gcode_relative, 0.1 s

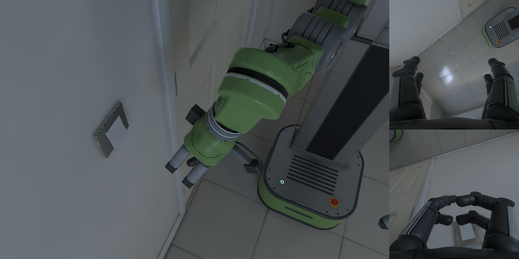R 643 -380 1181, 8 -31 -95, 97 -19 15, 0, tips 0 0 147, 18 11 109, -18 11 108, -18 -11 108. L 631 -38 1306, 4 -27 -96, -82 55 -19, 126, tips 18 74 147, 18 -74 147, -18 -74 147, -18 74 147. Camera 883 -266 1716, -48 -22 -85, -41 91 0

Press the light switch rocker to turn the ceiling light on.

T1 G91 G1 X0.0 Y-10.1 Z6.0 A-3.6 B0.9 C1.8 S0.0
